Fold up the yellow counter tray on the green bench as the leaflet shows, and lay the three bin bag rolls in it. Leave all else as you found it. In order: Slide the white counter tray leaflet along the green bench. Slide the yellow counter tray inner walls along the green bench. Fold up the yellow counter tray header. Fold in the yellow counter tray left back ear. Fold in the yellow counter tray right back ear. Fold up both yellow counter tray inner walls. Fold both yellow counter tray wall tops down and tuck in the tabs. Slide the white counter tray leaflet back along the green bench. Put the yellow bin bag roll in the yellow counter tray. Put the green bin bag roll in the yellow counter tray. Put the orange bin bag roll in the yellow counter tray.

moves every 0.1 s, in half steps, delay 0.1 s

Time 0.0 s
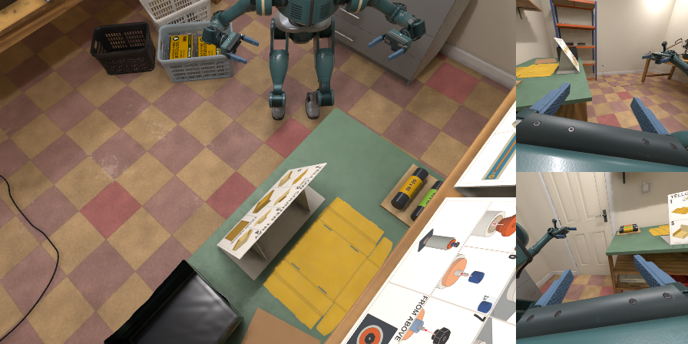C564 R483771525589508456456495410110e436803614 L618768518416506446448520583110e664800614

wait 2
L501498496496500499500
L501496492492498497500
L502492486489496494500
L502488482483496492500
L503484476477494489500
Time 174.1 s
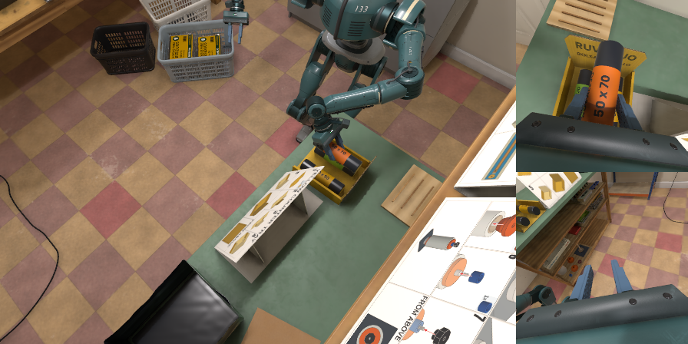C564 R462775543490562422401500513033e511717643 L562772396544582462436499423049e611712427

L496524502
hold
hold
L500498500
L500500500
L500528500
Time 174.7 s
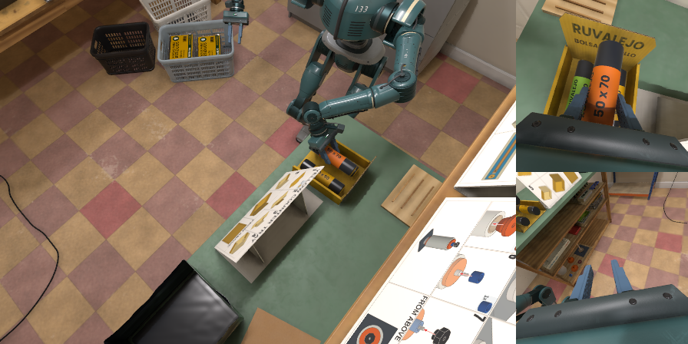C564 R462775543490562422401500513033e511717643 L560779396544582462436499423049e608716427

L500564502
L500576502
L500568502
L500550500
L500536500
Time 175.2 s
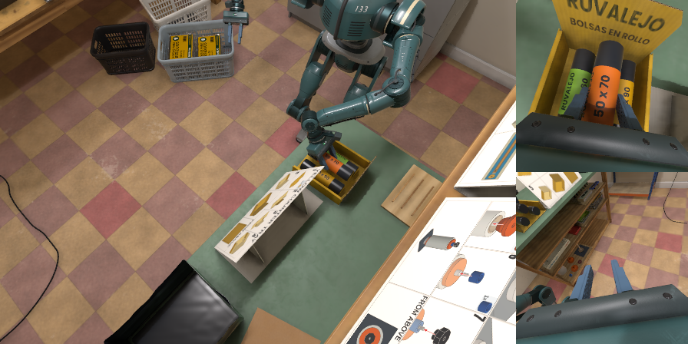C564 R462775543490562422401500513033e511717643 L560793396544582463436499423049e606723428

L500520500
hold
L502516502502500500500
hold
hold
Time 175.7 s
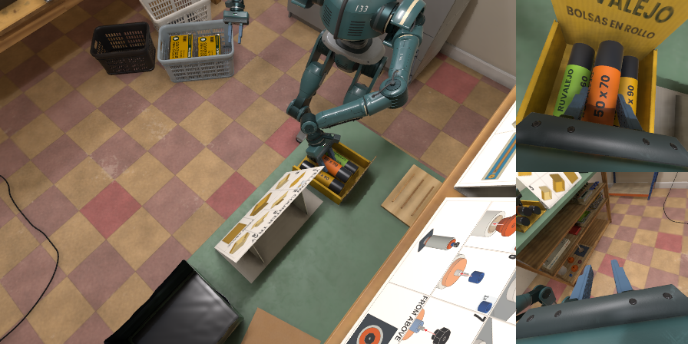C564 R462775544490561422401500513033e511717643 L560796396544581461436497423049e605725428

L502506504
L504498504
L508496510504500498500
L514494516506500496500
L517496520506500496500
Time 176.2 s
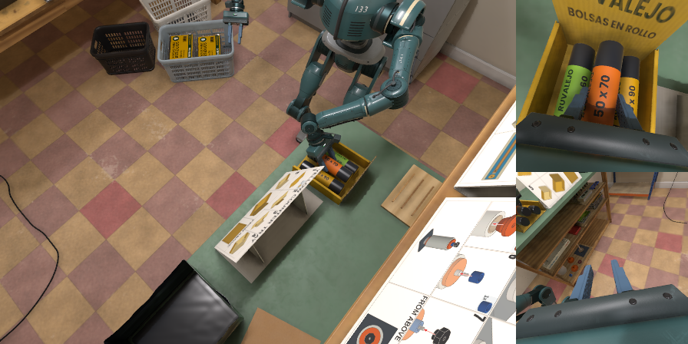C564 R462775543490562422401500513033e511717643 L561796397544582463436499423049e606725428

L515498518506500496500
hold
L500502500498500500500
L492504490496500502500
L488510486496500504500
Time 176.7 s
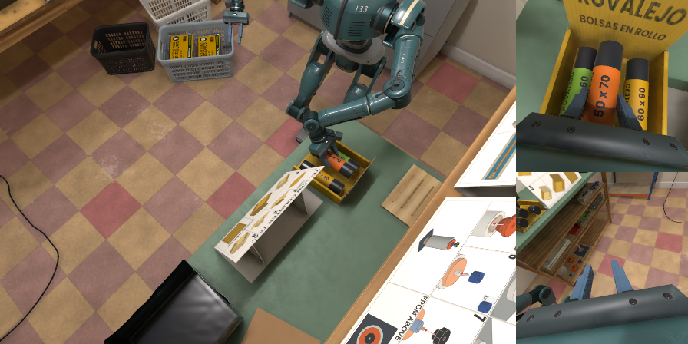C564 R462775543490562422401500513033e511717643 L563795400546582465436504423049e608724427

L492518490
L498524496498500502500
L500524500
hold
hold
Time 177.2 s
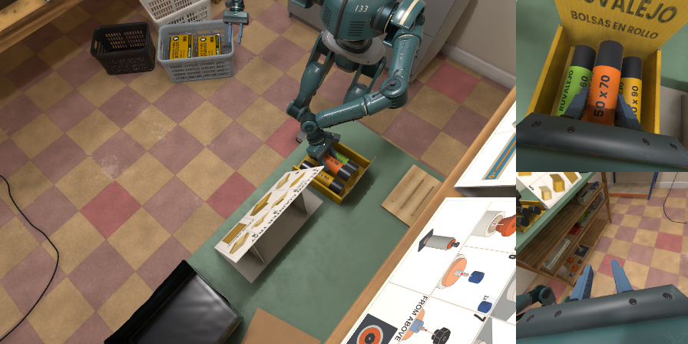C564 R462775544490561422401500513033e511717643 L561796397546581463436502423049e605725428

L506522506
hold
L504512504500498504500
L502502502
L508498508502498502500
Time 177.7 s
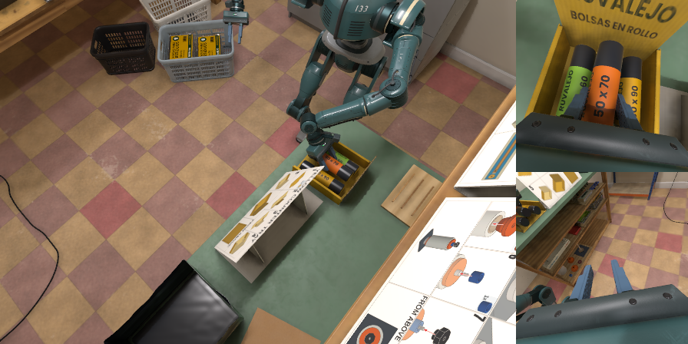C564 R462775544490561422401500513033e511717643 L561796397546581463436501423049e605725428

L516496516504500498500
L519496523506500496500e510486496
Re500502500 L519496523506500494500e510488496
L517494520506500494500
L513490518506500496500
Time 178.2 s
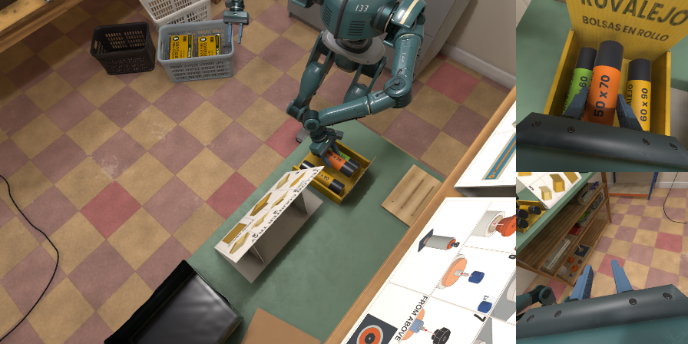C564 R462775543490562422401500513033e511717643 L565795402547582467436506423049e608723427

L508484510
L502482502498500500500
L488488486494500502500
L477498473492500506500
L475508471492500506500
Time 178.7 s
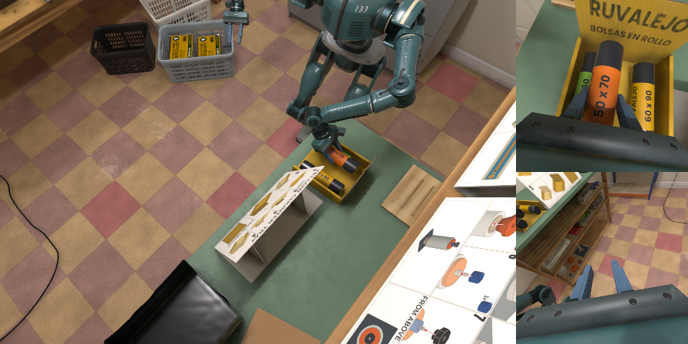C564 R462775543490562422401500513033e511717643 L566792403548581467436507423049e610722427

L481510475494500506500
L488508486496500504500
hold
hold
hold
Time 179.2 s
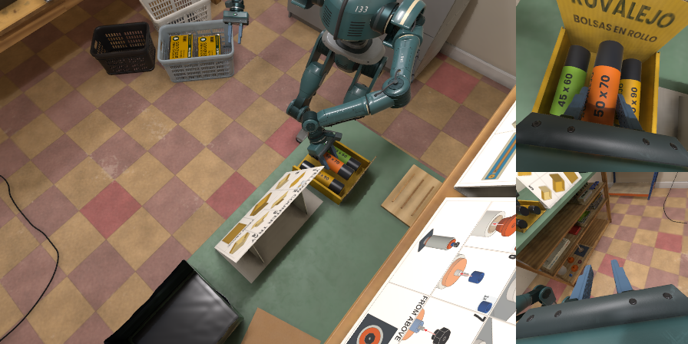C564 R462775543490562422401500513033e511717643 L562794398545582464436501423049e607723428

L500516498
L498532498498500500500
L498536498
L498530500
L500522502
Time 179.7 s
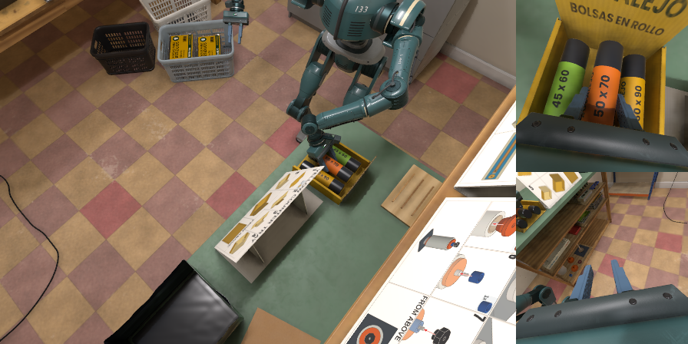C564 R462775543490562422401500513033e511717643 L561799397545581463436500423049e605726428

L500516500
L500508500
hold
hold
L500500500500500500514
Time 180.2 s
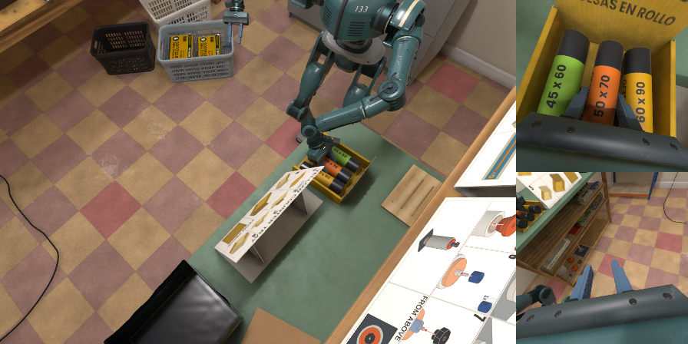C564 R462775543490562422401500513033e511717643 L561803397545582463436500423049e605728429

L500500500500500500505
hold
L500502500
hold
hold
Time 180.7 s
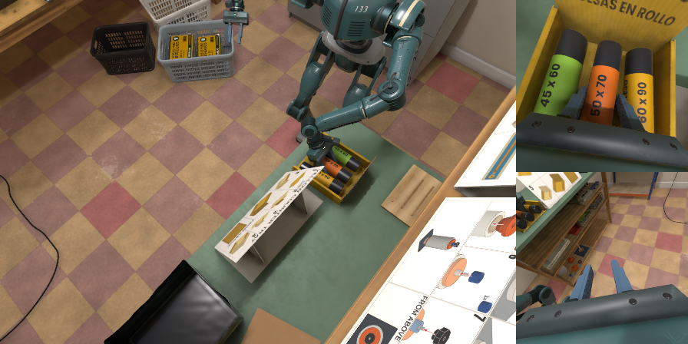C564 R462775543490562422401500513033e511717643 L561803398545582463436500423054e605728429

L500490500
L500470500
L500446500
L502424502
L508412502500504500500
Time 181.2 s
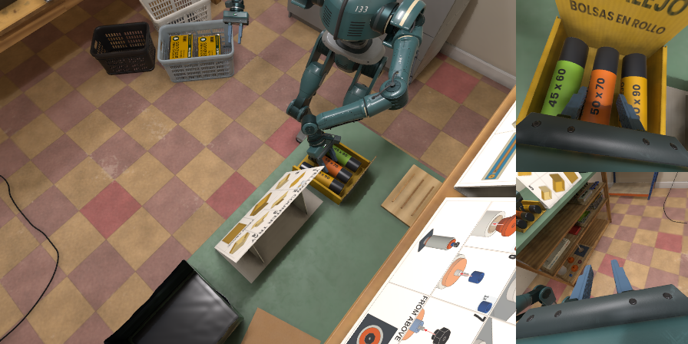C564 R462775543490562422401500513033e511717643 L561797397545581463436500423054e606725428

L518406502500510500500
L538408503496524498500
L566412500490546498500
L586424496484562498500e642444498
L596436497484568498500e660456514
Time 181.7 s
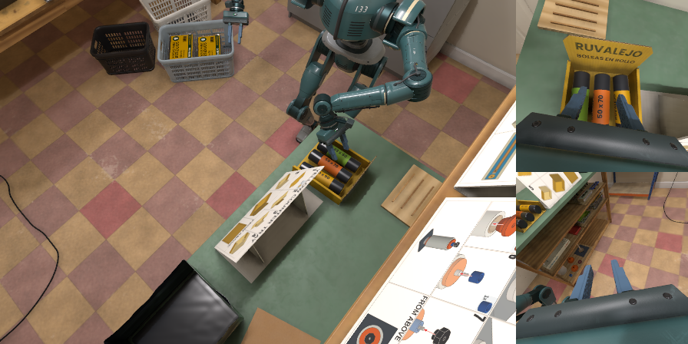C564 R462775543490562422401501513033e511718643 L570773398537580452422498437054e623711425

L596452497484570496500
L590468496486566496500
L584478494486562496500
L580484490486558496500
L578486490486558498500
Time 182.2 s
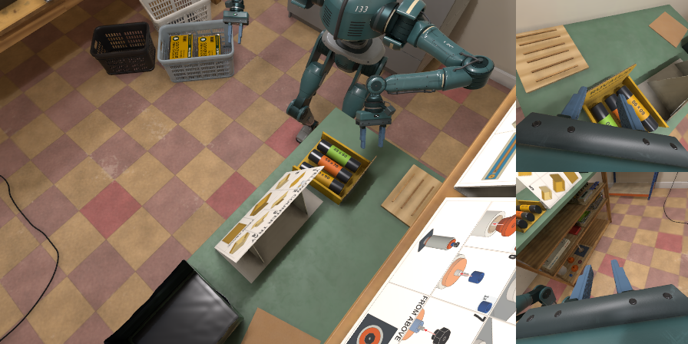C564 R462775543490562422401500513033e511718643 L594761397500570429400495495054e669710436

L580490490488558498500
L576492490488554496500
L558494492488542498500
L538498493492526498500
L518500496496512498500
